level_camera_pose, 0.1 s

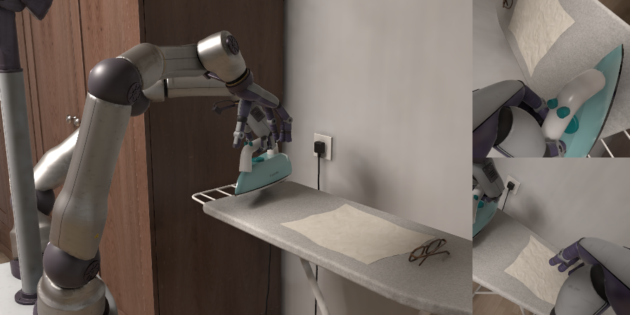R 51 330 1392, 0 100 0, 83 0 56, 106, tips 16 -12 136, 28 115 137, 6 116 138, -18 116 134. L 60 445 1784, -1 77 64, -76 -42 49, 15, tips 19 -36 136, 24 -66 138, 5 -70 138, -13 -70 134. Camera 1488, 0 26 97, 100 1 0
R513583598500600500583500556106t500500500i500500500m500500500r500500500 L515611696499577564424458549015t500500500i500500500m500500500r500500500

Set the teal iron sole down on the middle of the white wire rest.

L510610706506577564429458557001t498477491i499516494m500510496r500505499
